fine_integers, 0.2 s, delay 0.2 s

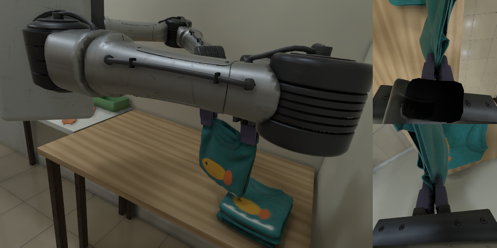R 458 -251 268, 6 -14 -99, 91 41 0, 7. L 402 -127 267, 8 -18 -98, -91 -41 0, 7. Base. Camera 59 -696 533, 40 83 -40, 92 -38 12
45808,-25087,26835,16320,25274,-1292,668,40189,-12713,26717,25344,-16403,2572,746,0,0,0

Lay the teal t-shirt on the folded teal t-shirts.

47303,-28939,26819,15006,25642,-1488,627,40470,-17082,26703,25948,-15083,3160,654,-4,-2,-2
